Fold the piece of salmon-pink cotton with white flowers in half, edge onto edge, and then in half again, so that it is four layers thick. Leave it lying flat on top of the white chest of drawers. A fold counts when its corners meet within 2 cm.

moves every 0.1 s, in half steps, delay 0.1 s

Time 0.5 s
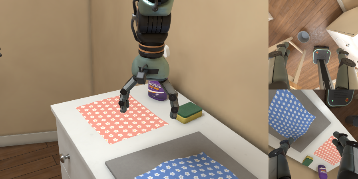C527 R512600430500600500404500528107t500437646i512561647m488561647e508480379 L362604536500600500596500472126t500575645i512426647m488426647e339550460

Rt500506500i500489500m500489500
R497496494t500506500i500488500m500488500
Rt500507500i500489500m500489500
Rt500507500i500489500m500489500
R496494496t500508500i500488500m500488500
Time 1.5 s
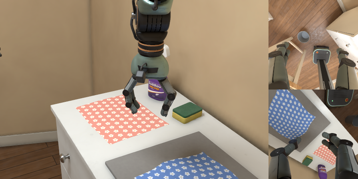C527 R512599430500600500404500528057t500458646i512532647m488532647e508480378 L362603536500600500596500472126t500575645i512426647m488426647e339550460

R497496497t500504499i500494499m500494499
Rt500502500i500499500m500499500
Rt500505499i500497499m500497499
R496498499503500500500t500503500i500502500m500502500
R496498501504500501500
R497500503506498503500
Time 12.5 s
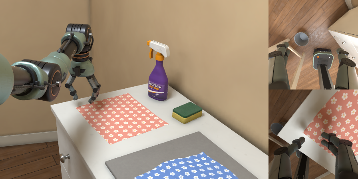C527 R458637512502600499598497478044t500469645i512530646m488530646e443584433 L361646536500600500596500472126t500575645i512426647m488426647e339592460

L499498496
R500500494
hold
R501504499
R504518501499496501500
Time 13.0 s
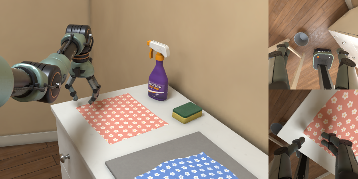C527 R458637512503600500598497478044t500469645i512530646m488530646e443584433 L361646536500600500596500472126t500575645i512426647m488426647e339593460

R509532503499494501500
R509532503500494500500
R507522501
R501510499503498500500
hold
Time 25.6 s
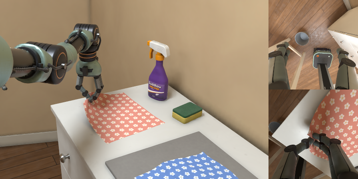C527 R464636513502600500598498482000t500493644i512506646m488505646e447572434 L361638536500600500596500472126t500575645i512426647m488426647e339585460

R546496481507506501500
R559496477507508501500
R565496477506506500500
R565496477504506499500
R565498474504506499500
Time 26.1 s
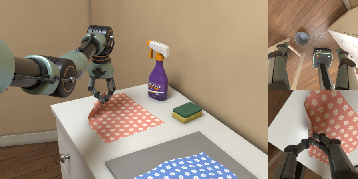C527 R477636509501600505598500478000t500493644i512506646m488505646e454579429 L361638536500600500596500472126t500575645i512426647m488426647e339585460

R565500474504504499500
R562502474503504500500
R560502472501506499500
R558506467500512500500
R552508464499518501500
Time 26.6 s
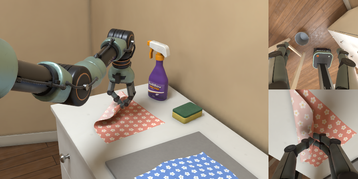C527 R495637503502600507596500473000t500493644i512506646m488505646e463582424 L361638536500600500596500472126t500575645i512426647m488426647e339585460

R539508460499526501500
R525506457497534503500
R508506460496538501500
R497504466496538501500
R487504468496538504500
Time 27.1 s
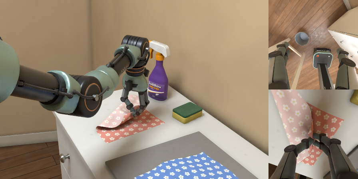C527 R504639493502600505586501449000t500493644i512506646m488505646e469586418 L362637536500600500596500472126t500575645i512426647m488426647e339585460

R483502472496538504500
R480502472496538501500
R477502472496540501500
R477502472497540503500
R477502475499538501500
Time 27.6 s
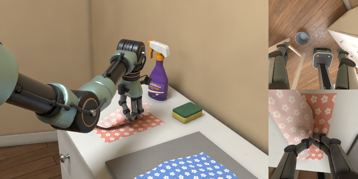C527 R500641485500600501562500422000t500493644i512506646m488505646e468593412 L362638536500600500596500472126t500575645i512426647m488426647e339585460

R476500476499538501500
R473500476499538501500
R473500479497538500500
R473502479499538499500
R471500481500538500500
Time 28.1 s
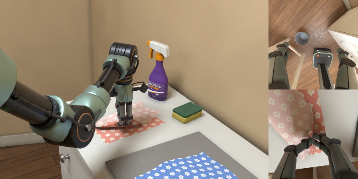C527 R493642479500600500530500405000t500493644i512506646m488505646e465599406 L362638536500600500596500472126t500575645i512426647m488426647e339585460

R471500481500538500500
R479500485500530500500
R486500489500520500500
R493498493
hold
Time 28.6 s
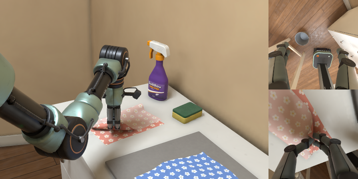C527 R487642475500600500501500400000t500493644i512506646m488505646e462604402 L361638536500600500596500472126t500575645i512426647m488426647e339585460

hold
R499498499
hold
R497498500
R497498500500502500500
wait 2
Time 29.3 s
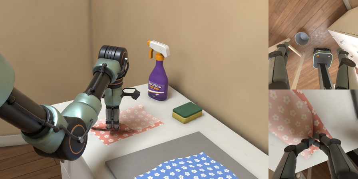C527 R487642475500600500499500400000t500493644i512506646m488505646e461604402 L361638536500600500596500472126t500575645i512426647m488426647e339585460

hold
hold
R499498499
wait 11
R498498493
R498498490
R498498487
R498496487
hold
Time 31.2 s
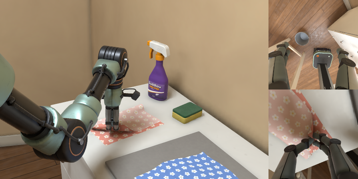C527 R487642474500600500499500400000t500493644i512506646m488505646e462604401 L361638536500600500596500472126t500575645i512426647m488426647e339585460

R499498496
hold
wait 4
R493500487
R487502476
R490500482
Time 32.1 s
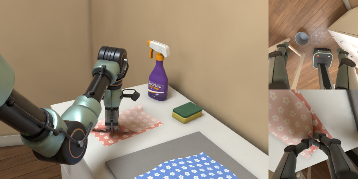C527 R486642472500600500499500400000t500493644i512506646m488505646e462605399 L361638536500600500596500472126t500575645i512426647m488426647e339584460

hold
R499498499
hold
hold
hold
hold
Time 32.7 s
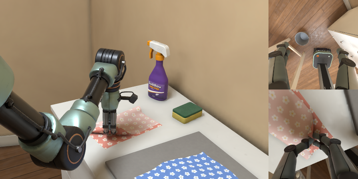C527 R485643470500600500499500400000t500493644i512506646m488505646e461607397 L361638536500600500596500472126t500575645i512426647m488426647e339584460

hold
R493496479
R485496463
R488498469t500499500i500501500m500501500
Rt500494501i500506501m500506501
R499498499t500490502i500510501m500510501
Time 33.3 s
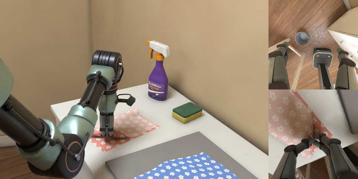C527 R483642465500600500499500400000t500493644i512506646m488506646e461609392 L361637536500600500596500472126t500575645i512426647m488426647e339585460

hold
hold
Rm500503500
Rt500499500
Rt500496500i500504500m500504500
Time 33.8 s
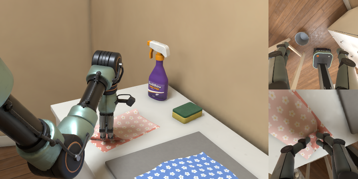C527 R483642465500600500499500400015t500483646i512515647m488515647e461609393 L361638536500600500596500472126t500575645i512426647m488426647e339584460

Rt500488500i500512500m500512500
Rt500486500i500514500m500514500
hold
hold
hold
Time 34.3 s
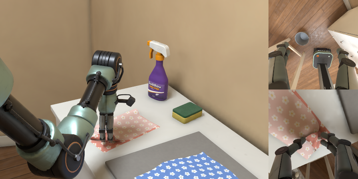C527 R483643465500600500499500400042t500470646i512529647m488529647e461609393 L361638536500600500596500472126t500575645i512426647m488426647e339584460

hold
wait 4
R500500500t500495500i500505500m500505500
R500504503
R500506503
R500508497
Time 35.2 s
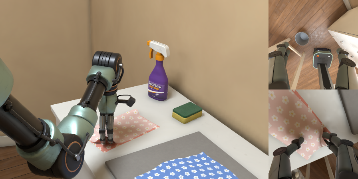C527 R483643466500600500499500400052t500465646i512534647m488534647e461609393 L361638536500600500596500472126t500575645i512426647m488426647e339584460

R498504487
R497500477
R494498472
R494498472501500499500t500501500i500499500m500499500
R495498473
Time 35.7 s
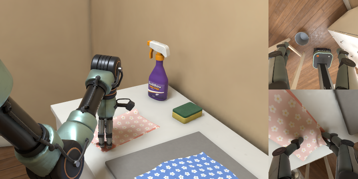C527 R483644462500600500499500400054t500464646i512535647m488535647e461610389 L361638536500600500596500472126t500575645i512426647m488426647e339584460

R495498476501498499500t500503500i500497500m500497500
R495496479504498499500t500504499
R496494482506500497500t500504500i500497500m500497500
R496490484506500497500
R496488484506500497500t500504499i500496499m500496499
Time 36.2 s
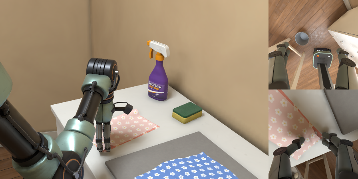C527 R482644457502600503500503400047t500468645i512532647m488532647e462612382 L361638536500600500596500472126t500575645i512426647m488426647e339584460

R496490482506500497500t500501500i500499500m500499500
R494494477506500497500t500504499i500496499m500497499
R494498475t500501500i500498500m500498500
R495502473t500502500
R497502475t500499501
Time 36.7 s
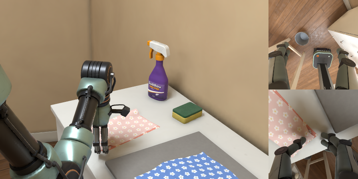C527 R481642451504600508500508400040t500471645i512528646m488529646e463614374 L361638536500600500596500472126t500575645i512426647m488426647e339584460

R497502472
R497496472501500499500
R495492476
R496494484501500499500
hold
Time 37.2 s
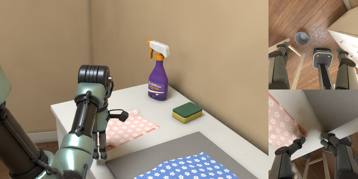C527 R480642445505599509500509400040t500470646i512528646m488528646e465614367 L362637536500600500596500472126t500575645i512426647m488426647e339584460

hold
hold
R499492499 L499492499
R500480497e500482503 L500480497e500478503
R500464497e499464501 L500464497e500460503
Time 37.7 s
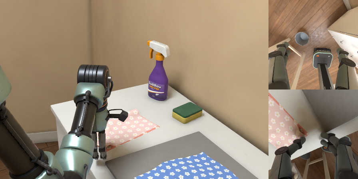C527 R480641445505599509500509400040t500470646i512528646m488528646e465614366 L362637536500600500596500472126t500575645i512426647m488426647e339584460

R499456499e499456501 L499454496e500452503
R497458497e497458503 L497456497e500454503
R499468499e497468503 L497468497e500462503
R499482499 L499484499
R499496499
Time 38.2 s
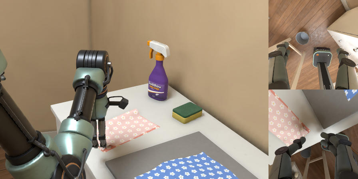C527 R480632445505599509500509400040t500470646i512528646m488528646e465603366 L362627536500600500596500472126t500575645i512426647m488426647e339574460

hold
hold
hold
R496496507500488500500t500498500i500502501m500502501
R492496517499472499500
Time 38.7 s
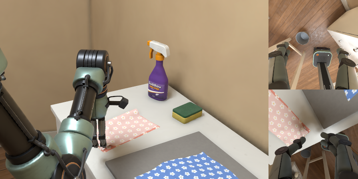C527 R480632445505599509501509400040t500470646i512528646m488528646e465603366 L362627536500600500596500472126t500575645i512426647m488426647e339574460

R488496530496454499500i500502500
R484494540496442499500m500501500
R481494543494436497500
R482496541494434497500
R484496540496434499500
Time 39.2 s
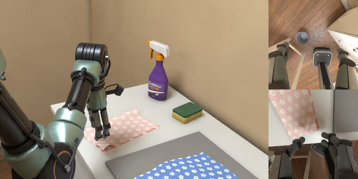C527 R476631455503600506548504412044t500469646i512530646m488530647e458604378 L362627536500600500596500472126t500575645i512426647m488426647e339574460

R485498541496436499500
R484498540497440497500
R489496526499460499500
R496496507
hold
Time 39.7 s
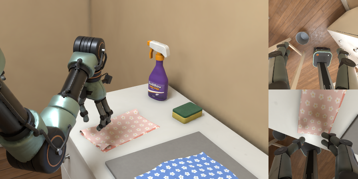C527 R473631464501600504583501444044t500469646i512530646m488530647e452602390 L361627536500600500596500472126t500575645i512426647m488426647e339574460

hold
hold
hold
hold
R500500497
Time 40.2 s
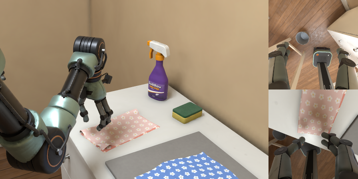C527 R473631464501600504583501444044t500469646i512530646m488530647e452602390 L362627536500600500596500472126t500575645i512426647m488426647e339574460

hold
R500498497
hold
R500498500500498500500
R499502504497494500500
R497504506497490500500
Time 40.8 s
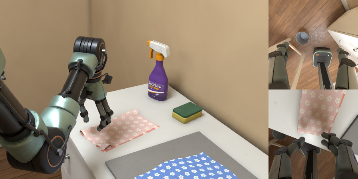C527 R473631463501600504583501444044t500469646i512530646m488530647e452602390 L362627536500600500596500472126t500575645i512426647m488426647e339574460

R496508513496478499500
R496512521494464500500
R493516524496460499500
R493518521499462499500
R492524520501464499500
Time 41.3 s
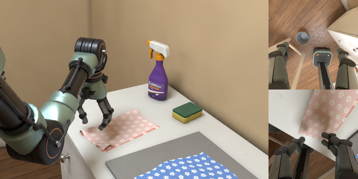C527 R472635468502600499594498466044t500469646i512530646m488530647e450601395 L362627536500600500596500472126t500575645i512426647m488426647e339574460

R493530518501466499500
R496534513501476499500
R499530504
R499518499500498500500
hold
